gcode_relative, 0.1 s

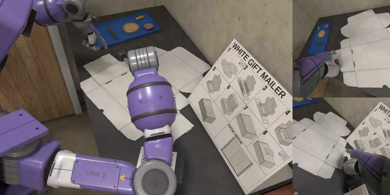R 440 -264 973, -40 18 -90, 86 -25 -44, 0, tips 26 84 87, 27 144 97, 5 40 64, -10 38 59. L 531 70 971, -45 -11 -89, -86 -21 46, 0, tips 26 -83 87, 27 -143 96, 6 -40 64, -10 -38 58. Base. Camera 26 -610 1615, 53 42 -74, 62 -79 0

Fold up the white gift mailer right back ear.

T2 G91 G1 X0.0 Y0.0 Z0.0 A0.0 B0.0 C0.0 S0.5
M100 (base) -0.6 -9.6 0.3
